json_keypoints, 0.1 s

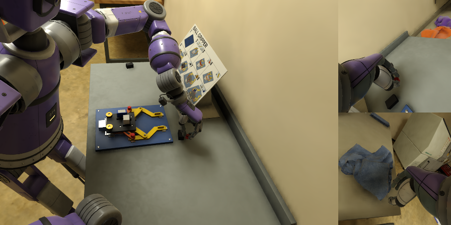R 341 -361 929, -1 0 -100, 2 -100 0, 28, tips 15 25 124, 24 68 125, 6 69 125, -10 40 66. L 456 174 924, 0 -18 -98, -100 0 0, 7, tips 16 -36 124, 24 -59 126, 6 -56 124, -10 -43 56. Base. Camera 449 -392 1575, -10 71 -70, 97 23 10
{"right": {"points": [341.1, -360.4, 1048.7, 340.1, -336.5, 928.6, 340.9, -384.9, 928.7], "thumb": [14.9, 25.1, 124.2], "index": [23.6, 68.2, 124.9], "middle": [6.4, 68.7, 125.1], "ring": [-9.8, 40.4, 66.0]}, "left": {"points": [455.3, 196.0, 1042.1, 442.4, 174.2, 924.0, 468.9, 174.1, 924.1], "thumb": [15.5, -35.8, 124.3], "index": [23.9, -58.5, 126.0], "middle": [5.6, -56.1, 124.5], "ring": [-9.9, -43.0, 55.9]}, "base": [0.0, 0.0, 0.000]}

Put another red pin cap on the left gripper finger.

{"right": {"points": [341.3, -360.6, 1049.4, 340.3, -336.7, 929.3, 341.1, -385.0, 929.4], "thumb": [14.5, 25.3, 124.5], "index": [24.0, 67.4, 124.9], "middle": [6.3, 68.7, 125.1], "ring": [-9.8, 40.3, 65.5]}, "left": {"points": [437.8, 167.9, 1048.1, 421.7, 150.4, 930.0, 440.6, 143.8, 930.1], "thumb": [17.5, -50.8, 119.3], "index": [21.6, -47.2, 122.0], "middle": [5.6, -52.1, 123.5], "ring": [-9.9, -43.1, 55.9]}, "base": [-0.2, 0.1, 0.000]}
